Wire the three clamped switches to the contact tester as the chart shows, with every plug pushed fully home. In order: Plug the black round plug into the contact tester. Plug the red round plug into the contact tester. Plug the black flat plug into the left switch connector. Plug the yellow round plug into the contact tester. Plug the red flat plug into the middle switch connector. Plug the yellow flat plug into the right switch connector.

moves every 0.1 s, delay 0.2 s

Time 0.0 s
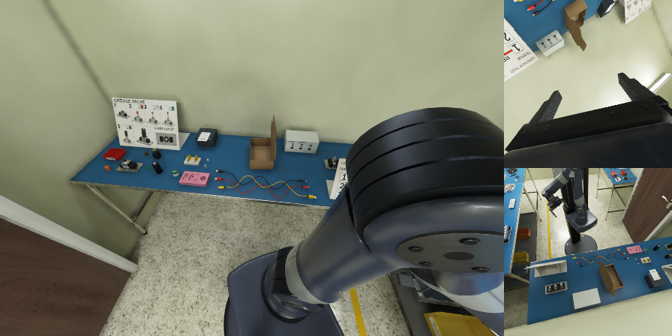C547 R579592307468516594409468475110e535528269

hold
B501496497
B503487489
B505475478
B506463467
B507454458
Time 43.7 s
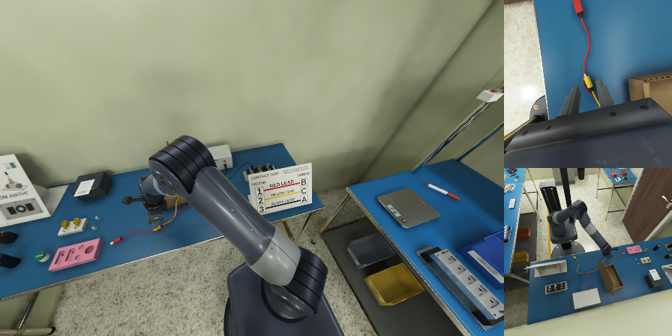C547 R399675329470594484453500588032e470561307

R500508499500501500490
R500516498
R500519498500501501500
R500517500
R498511503
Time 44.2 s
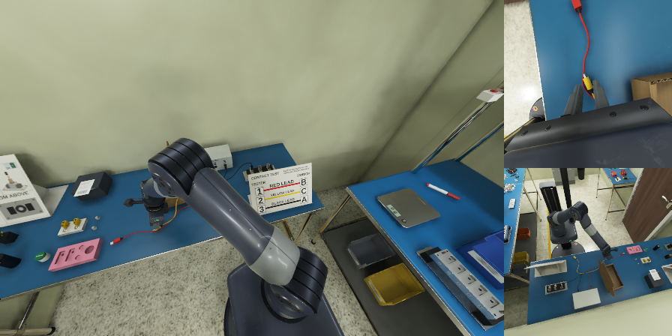C547 R399680329469594484454500589022e468564308

R496506505
R497503504
R499503502
hold
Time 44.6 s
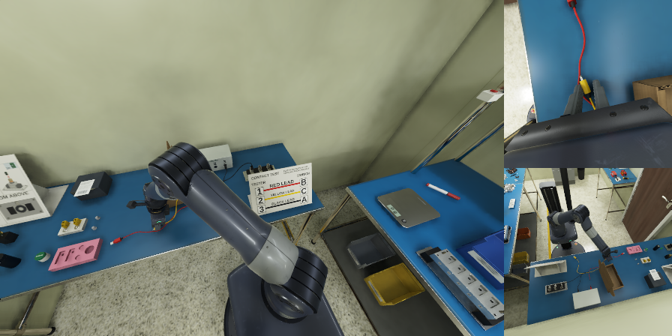C547 R397684330469594484454500589022e466568309

R500501500
hold
hold
hold
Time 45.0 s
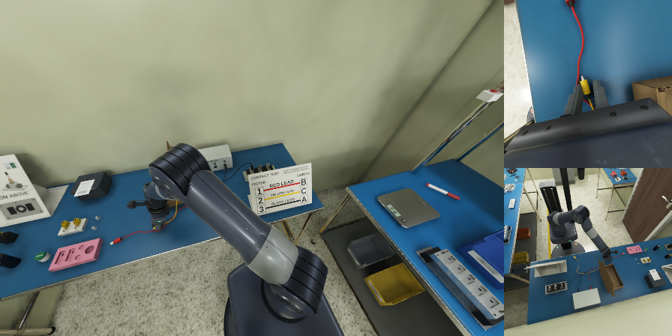C547 R397685331469594484454500589022e465569310

R500500500501500500478
hold
hold
hold
hold
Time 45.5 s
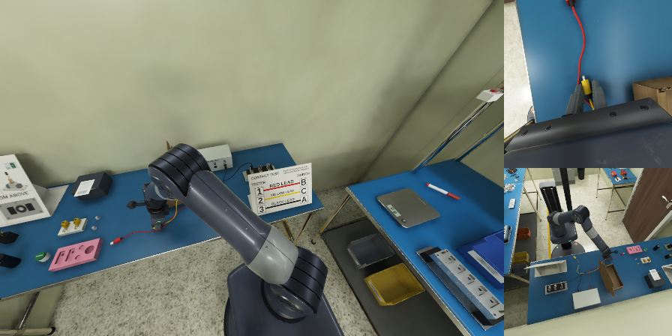C547 R397685330470594484454501589012e465568309

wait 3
R502496499
R505490497500501500500
R513480492500504499500
R523473489500508498500
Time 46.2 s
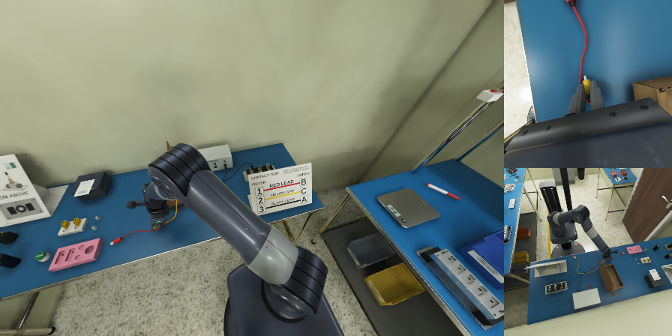C547 R397683330469594484455500589011e466567309

R532469488500512497500
R537470489500515496500
R540476493500516496500
R541482499500517496500
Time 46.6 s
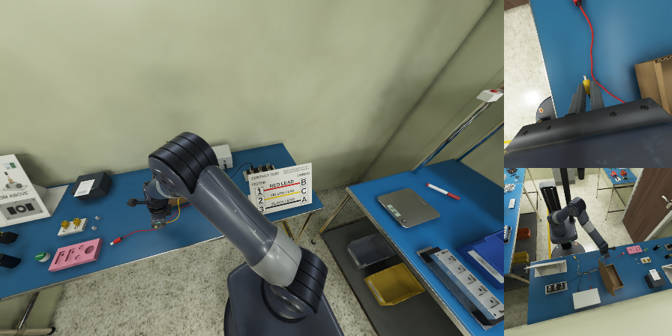C547 R408672326470595489468501595011e477552302

R541486504500518496500
R538489507500519497500
R535492511501519497500
R534492516501519497500
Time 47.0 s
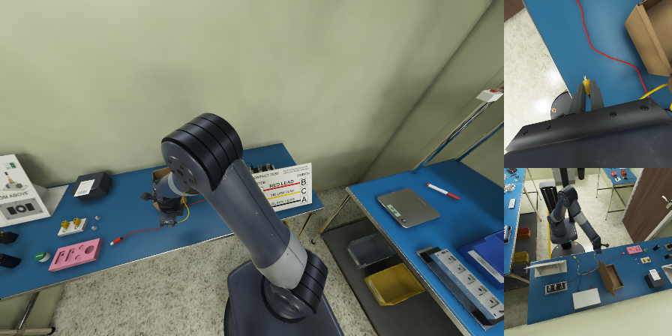C547 R425664326473596496494502600011e488543298

R530494522501518498500
R527497527501518498500
R524499529501519498500
R522499530502519499500
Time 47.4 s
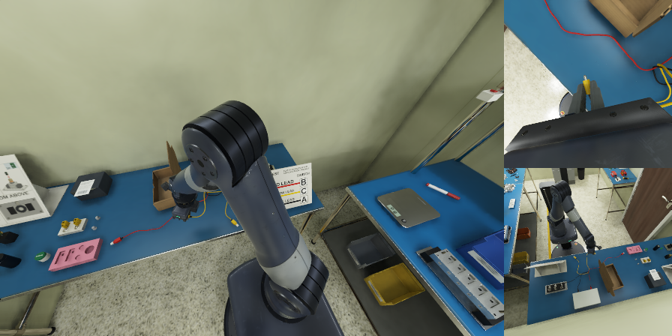C547 R439662334477597505523501597011e495539298

R521499530502518500500
R521500529502518500500
R519501530503519500500
R515502531503519501500
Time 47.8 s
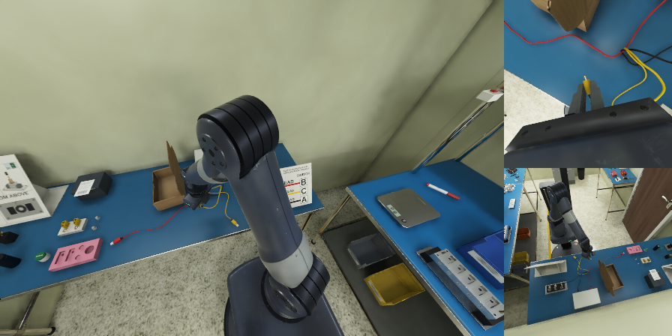C547 R448662347480597513550499587011e499539302

R511501532502519501500
R509501534502519501500
R508501534503518502500
R506502534504518503500
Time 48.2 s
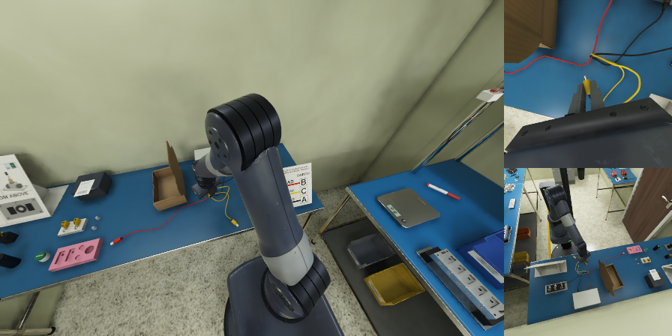C547 R454662361484596521573497569011e499542308

R505503535503517503500
R505504537503516503500
R502507541503515503500
R499512545503513502500
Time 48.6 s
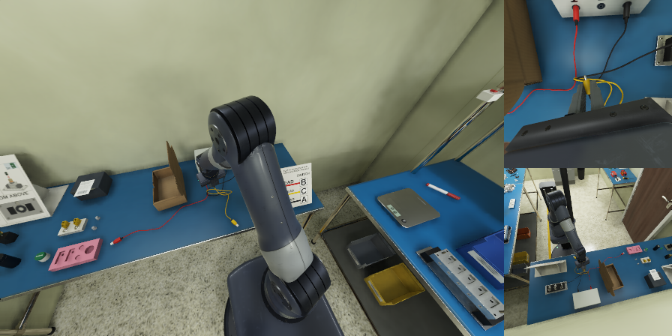C547 R457664376487595529588498547011e498546315

R495517545502510502500
R493520543502507502500
R492520535502504501500
R494518525501502501500
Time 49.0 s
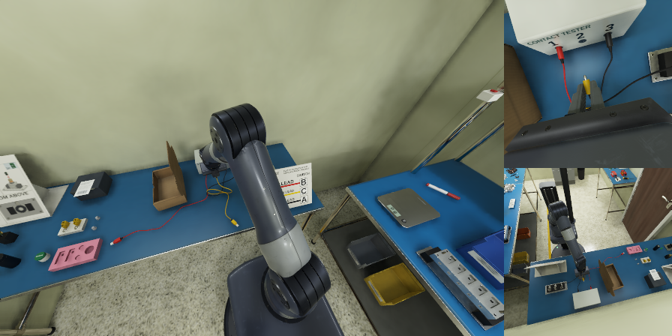C547 R455670396490594534595500530011e494558327

R497512515
R499506508
R500502503
hold
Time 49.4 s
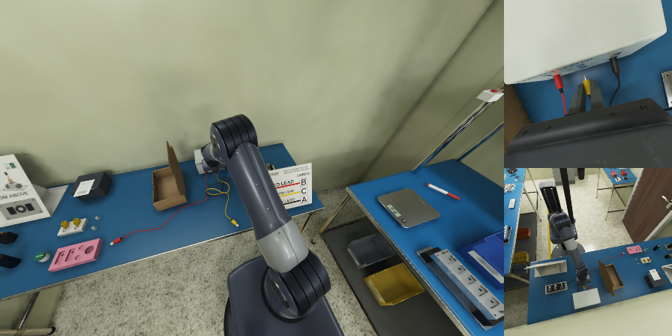C547 R453677406490593535596501527011e492565333

hold
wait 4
R501498501
R501498504
R501498506
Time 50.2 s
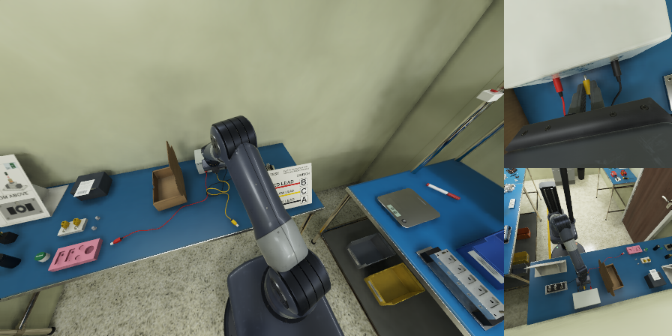C547 R453678407490593535596500527011e492566333

R500499506
R500499505501500500500
R501499505
R500499507
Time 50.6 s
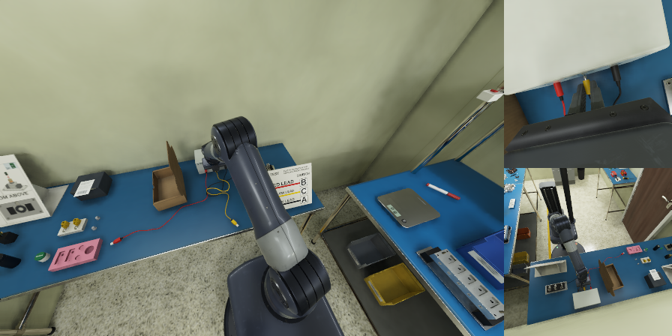C547 R453677409490593535596500527011e492567334

R500500508
R500500508
R500500508
R500500507
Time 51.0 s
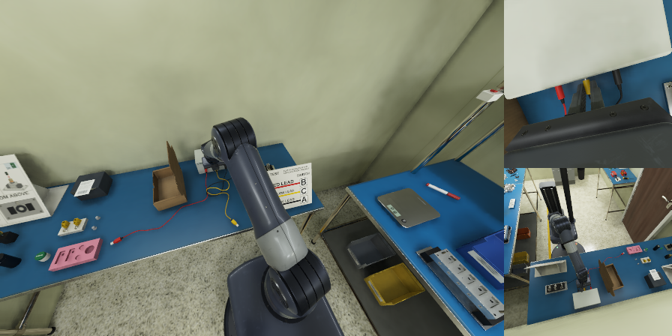C547 R452677411490593535596500528011e491568336

R501500500500500500500
R502500500501500500500
hold
R502500501
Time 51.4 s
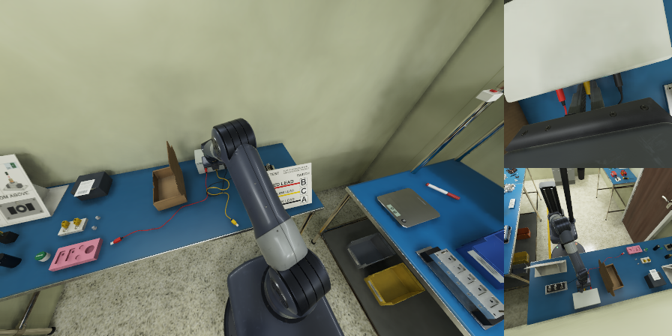C547 R452677411490593534596500528011e491568335

hold
hold
R501499500500500500500
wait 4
R501499499
hold
hold
hold
R501499499500500500515
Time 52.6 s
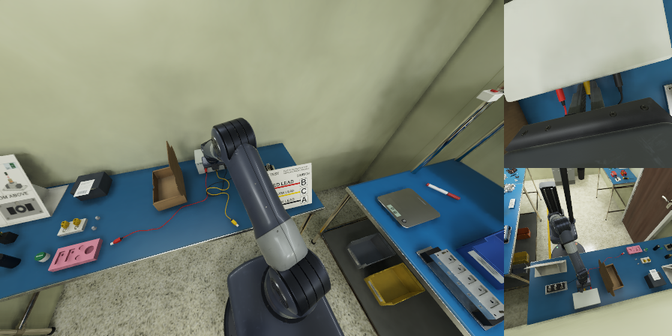C547 R452677411490593535596500528011e491568335

R501499499500500500513
hold
hold
R501498499
R501494498
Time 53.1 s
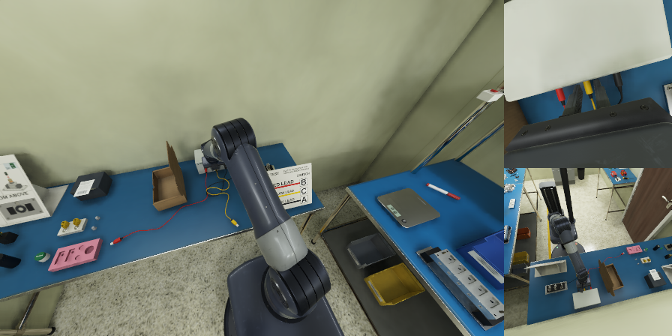C547 R452677411490593535596500528024e491568335

R502489495501501501500
R503482488500502502500
R504477478498502502504
R506475465496504504500
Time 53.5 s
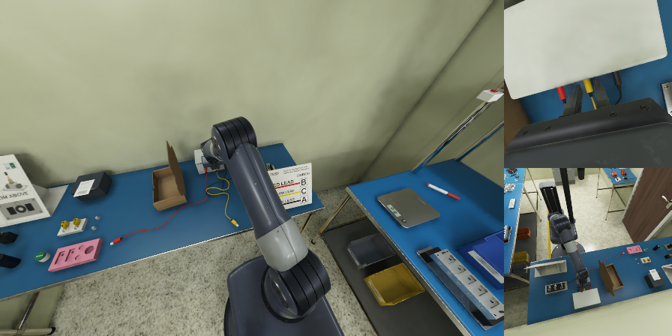C547 R452674409490593535596501527024e493564332

R507476454494506505500
R505479447492507507497
R502483443491508508500
R497486441491509508500
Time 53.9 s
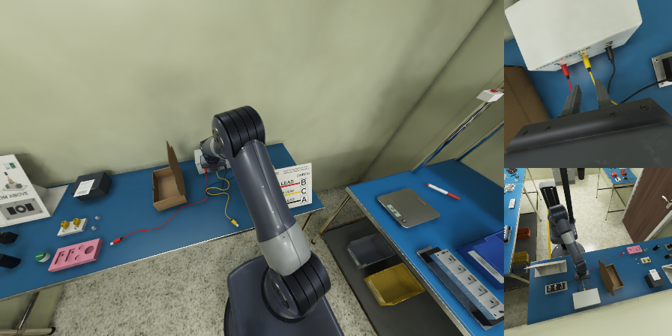C547 R454664393486594530598509520028e498550321

R492490441490510508500
R487495441490510508500
R482499441490510508500
R479499443490509507500
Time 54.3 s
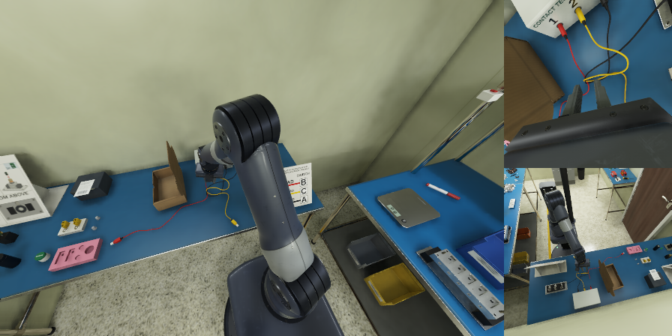C547 R452659368477595520597522503025e501541308

R477499445490509507500
R472501447490510508500
R465503449489511508500
R458502455488511508500
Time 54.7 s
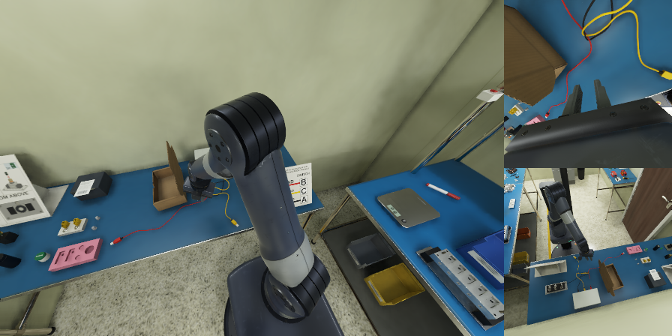C547 R442659343469595511594532486025e499538299

R454501461487510508500
R452502465486510508500
R449504468485510507500
R447507473483510507500
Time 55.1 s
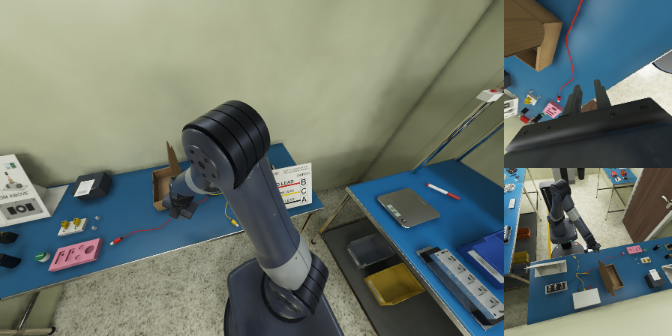C547 R423659325459591500585538465025e491541295

R445508479482511506500
R447508485480510505500
R447507490478510505504
R447505493477510504500
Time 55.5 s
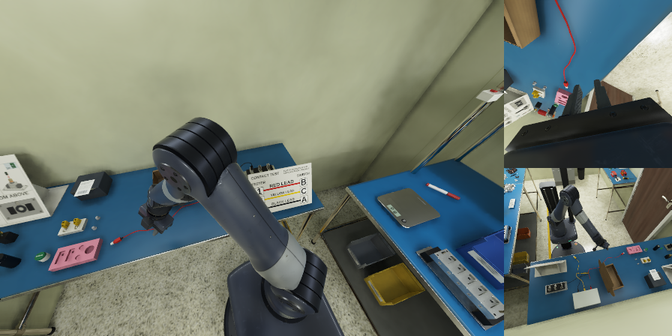C547 R400663314451586485575533442025e477550298

R447505496478509503500
R448508501480508503500
R451512506483507502500
R460515508487505501500
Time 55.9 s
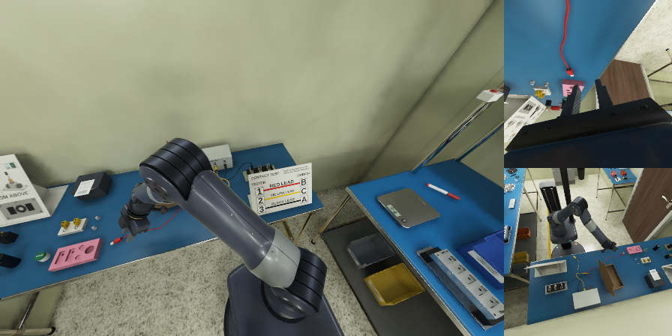C547 R377665312444575466564514425029e464566304

R470515508491504501503
R482512506495502501500
R492508504498501501500
R498503502499501501500
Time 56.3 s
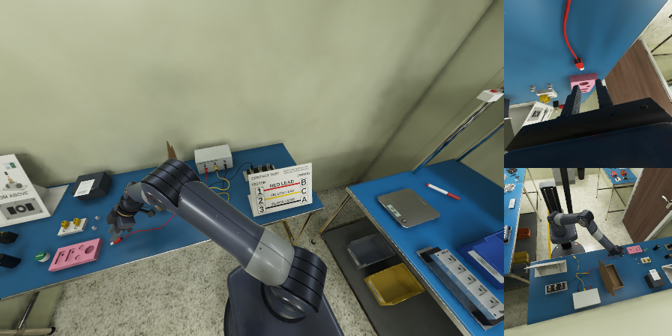C547 R361672315441568458559501419032e456582309

R500500500
hold
hold
hold
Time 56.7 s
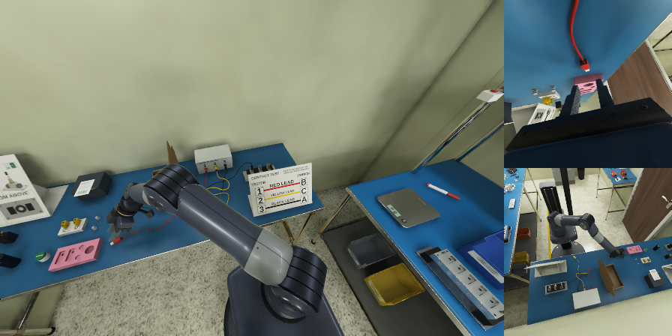C547 R360673316440567457558500419032e456584309

R501506499500500500490
R502514497
R502520497
R503522498
R502517499
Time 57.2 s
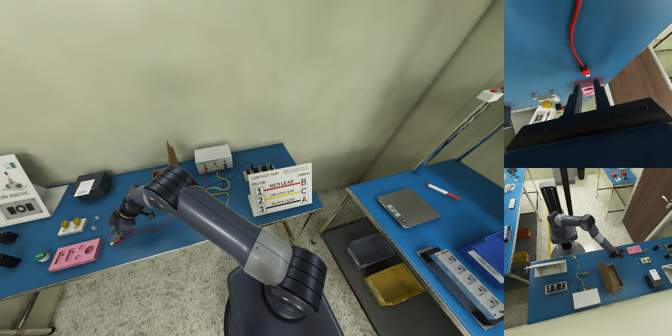C547 R360679315440567457558500419022e455587310

R502510499
hold
hold
R501501499500499500478
